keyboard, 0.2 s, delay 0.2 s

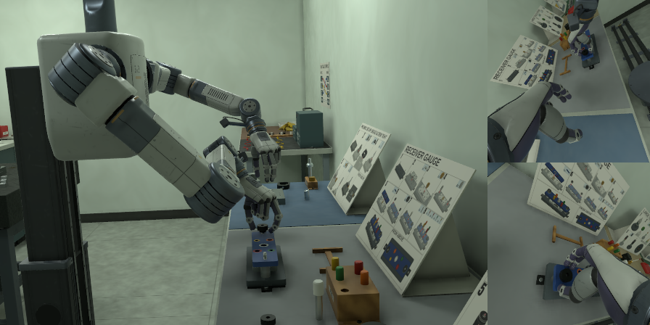R 30 392 1329, 0 100 0, 91 0 -41, 40, tips 16 19 124, 24 74 125, 6 74 125, -10 42 59, -22 40 54. L 46 312 1613, 0 100 0, -41 0 91, 68, tips 15 -5 124, 23 -88 125, 6 -88 125, -10 -40 65, -22 -39 59. Base. Camera 475, -1 16 99, 100 5 0

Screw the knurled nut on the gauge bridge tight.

R> d12 s2 q2 ring 0 0 3 little 1 0 1 L> x1
